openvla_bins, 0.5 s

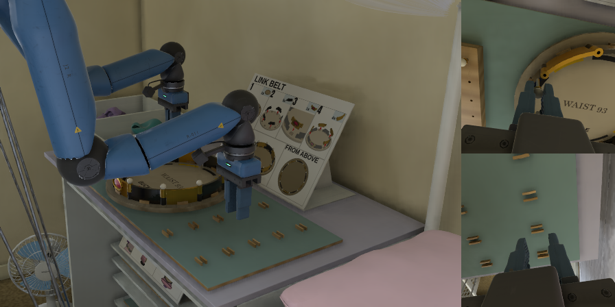R 14 119 1231, -2 94 34, 56 30 -77, 30. L -170 -68 1709, -2 94 35, 57 30 -77, 13. Base. Camera 648, 2 -94 -34

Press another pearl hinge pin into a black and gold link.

128 128 128 128 128 128 81 134 133 125 128 128 128 1 128 128 128
